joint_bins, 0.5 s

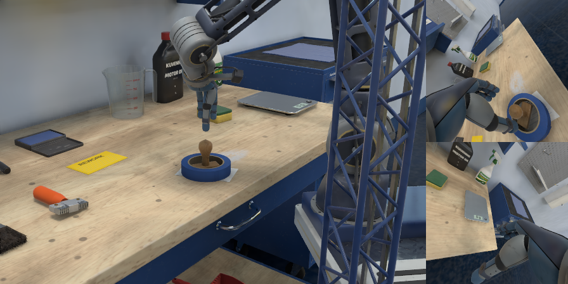R joints -25 -8 3 115 -24 42 41, 576 18 239, 0 0 -100, 100 0 0, 81, tips 13 -10 103, 18 89 104, 3 90 105, -11 90 102. L joints 67 2 -16 126 43 65 -121, 343 417 126, 1 -1 -100, -97 25 -1, 64, tips 12 -1 105, 17 -78 106, 3 -77 105, -11 -76 103. Torso joints 483. Camera -725 538 469, 93 -11 -34, -12 -99 0

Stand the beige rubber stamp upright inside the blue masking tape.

128 128 128 128 128 128 128 255 128 128 128 128 128 128 128 128 128 128 128 128 128 99 126 128 112 147 150 207 128 128 128 128 128 128 128 128 128 128 127 127 128
